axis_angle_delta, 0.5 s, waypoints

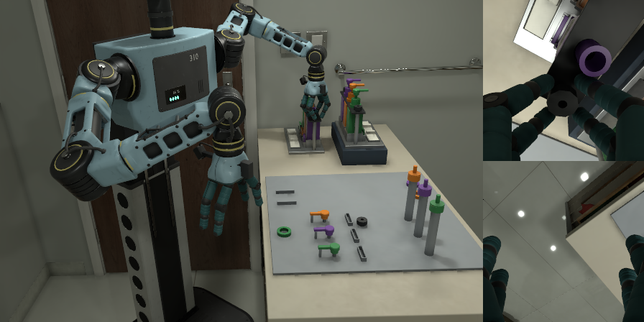R 471 -230 247, 0 0 -100, 0 100 0, 112, tips 19 -66 131, 19 66 131, -19 66 131, -19 -66 131. L 187 592 158, 0 0 -100, 38 92 0, 18, tips 19 17 132, 19 -16 131, -19 -16 131, -19 17 131. Base. Camera 983 -803 720, -58 69 -43, 78 63 -4

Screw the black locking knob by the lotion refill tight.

right position: 0.0 -0.1 0.0; rotation: 0.99 -0.14 -0.02 0.1
left position: -0.2 0.2 1.2; rotation: -0.02 0.03 1.00 1.9; gripper: 1.6; thumb: -0.1 -0.2 -0.1; index: 0.0 0.1 0.0; middle: 0.0 0.0 0.0; ring: 0.0 -0.1 -0.1
base: 0.0 0.0 0.0
